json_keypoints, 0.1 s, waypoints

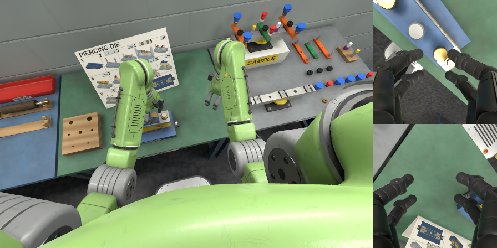R 446 -233 189, 0 0 -100, -72 70 -1, 60, tips 18 -38 146, 18 38 147, -18 38 147, -18 -38 147. L 436 49 194, 1 0 -100, 72 -70 0, 34, tips 19 25 147, 18 -25 147, -18 -25 146, -18 25 147. Base. Head -13 67. Camera 89 -15 847, 38 -9 -92, -23 -97 0
{"right": {"points": [445.3, -233.0, 309.4, 474.7, -261.4, 189.6, 417.0, -205.3, 189.2], "thumb": [18.1, -38.0, 146.4], "index": [18.4, 38.5, 146.8], "middle": [-18.4, 38.5, 146.5], "ring": [-18.4, -38.2, 146.6]}, "left": {"points": [435.7, 48.5, 313.7, 455.7, 29.9, 193.7, 417.1, 67.5, 193.6], "thumb": [18.9, 25.1, 146.8], "index": [18.4, -24.7, 146.8], "middle": [-18.4, -24.7, 146.5], "ring": [-18.4, 24.6, 146.5]}, "base": [0.0, 0.0, 0.000], "head": [-0.234, 1.171]}

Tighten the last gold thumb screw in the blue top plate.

{"right": {"points": [445.9, -232.2, 309.4, 475.9, -260.8, 189.7, 417.1, -204.7, 189.1], "thumb": [18.1, -38.4, 146.4], "index": [18.4, 39.4, 146.8], "middle": [-18.4, 38.8, 146.6], "ring": [-18.4, -38.8, 146.7]}, "left": {"points": [439.3, 84.3, 321.2, 460.0, 67.8, 201.0, 417.7, 101.8, 201.3], "thumb": [19.0, 25.4, 146.8], "index": [18.4, -24.9, 146.3], "middle": [-18.4, -24.7, 146.2], "ring": [-18.4, 24.6, 146.2]}, "base": [0.4, 0.1, 0.000], "head": [-0.234, 1.170]}
